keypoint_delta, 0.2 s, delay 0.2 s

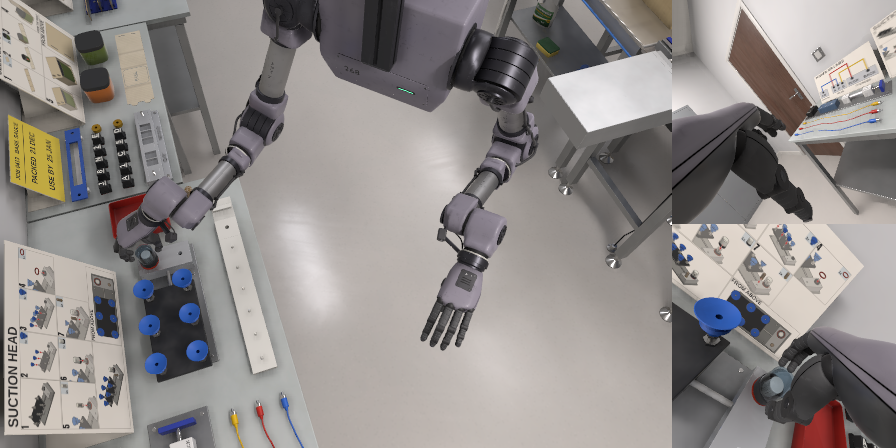R -472 1207 616, -2 100 3, -95 -1 -31, 52, tips 15 13 124, 23 80 125, 5 80 125, -11 40 65, -27 38 59. L 222 1086 390, -23 87 -44, 39 50 77, 96, tips 15 12 123, 26 -105 124, 5 -106 125, -16 -106 122, -40 -102 103. Base. Camera 1306, 1 87 50, 100 -1 0

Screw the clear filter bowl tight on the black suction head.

R500500502460500539541501451t500500500i500500500m500500500r500500500l500500500 L500500500499500500500500500 B500500500
